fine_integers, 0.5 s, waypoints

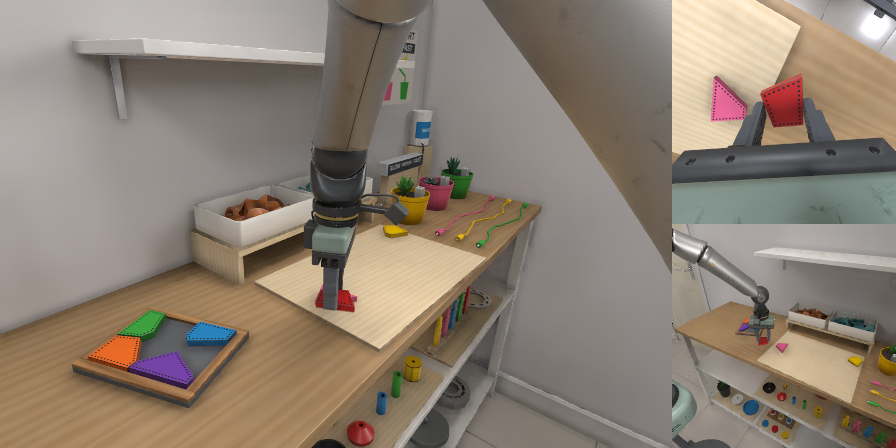R 504 -124 79, 0 0 -100, -48 88 0, 42. Base. Camera 178 301 401, 57 -74 -36, -79 -62 3
50381,-12358,7916,-7730,30418,-16,4203,0,0,0

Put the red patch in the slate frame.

53864,-9265,8700,-16179,26917,-29,3958,0,-1,0
